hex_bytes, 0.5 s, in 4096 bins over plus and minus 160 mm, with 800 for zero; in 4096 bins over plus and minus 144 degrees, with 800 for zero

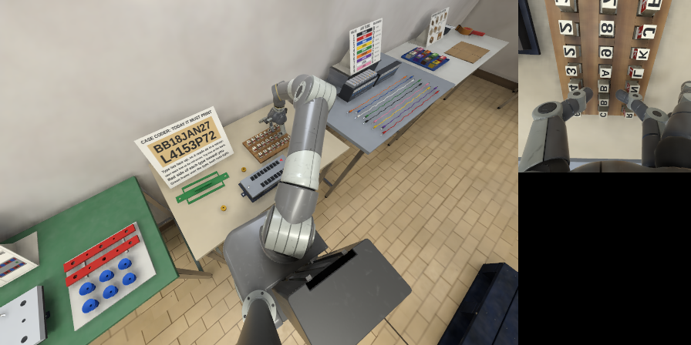R 107 800 800, -1 100 0, -60 0 80, 39, tips 0 -33 176, 30 125 157, 0 30 178, -30 125 157. Base. Camera 872, 0 85 53, 100 0 0

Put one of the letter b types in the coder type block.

8127F78AA8007FF7F4CFA8008667FF8008008008007957FF800800800800800800
